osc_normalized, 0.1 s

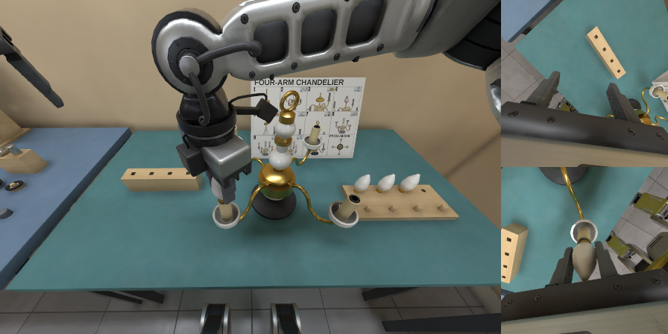R 305 51 230, -1 0 -100, -76 -65 1, 33. L 365 353 357, 20 8 -98, 64 -77 7, 76. Base. Head 0 46. Camera 121 0 478, 70 0 -72, 0 -100 0

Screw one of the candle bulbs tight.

[0.000, -0.001, -0.007, 0.002, 0.002, -0.330, 1.00, 0.000, 0.000, 0.000, 0.000, 0.000, 0.000, -0.38, 0.000, 0.000, 0.000, 0.000, 0.000]
